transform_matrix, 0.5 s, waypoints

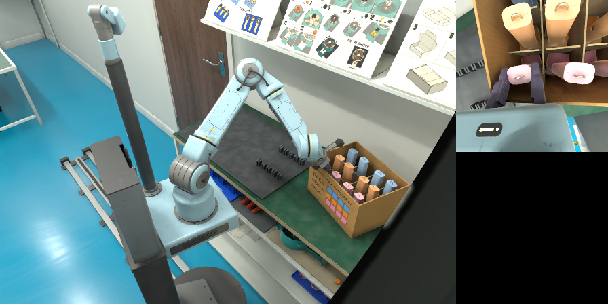R 577 -114 159, 60 5 -80, 4 -100 -4, 35. Base. Camera -178 -881 1085, 32 71 -63, 89 -46 -7
matrix: 0.802 0.035 0.596 0.577 0.007 -0.999 0.050 -0.114 0.597 -0.036 -0.801 0.159; gripper: 0.035
base: 0.000 0.000 0.000

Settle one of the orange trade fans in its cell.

matrix: 0.801 0.035 0.597 0.577 0.007 -0.999 0.049 -0.116 0.598 -0.035 -0.801 0.158; gripper: 0.050
